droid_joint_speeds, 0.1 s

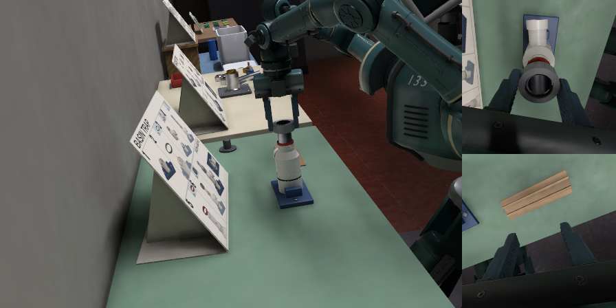R joints 34 96 -2 118 -69 116 45, 288 -417 206, 0 0 -100, -25 -97 0, 56. L joints 141 -19 -118 74 -27 73 147, 354 -156 181, 0 0 -100, -98 21 0, 48. Torso joints 305. Base. Camera 580 1056 569, -7 -94 -34, -98 13 -15

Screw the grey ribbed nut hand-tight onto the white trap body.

[0.01, 0.00, -0.01, 0.00, 0.00, 0.00, 0.00, 0.49, -0.02, -0.01, -0.01, 0.02, -0.01, -0.04, 0.01, 0.64, 0.000, 0.000, 0.000, 0.00]
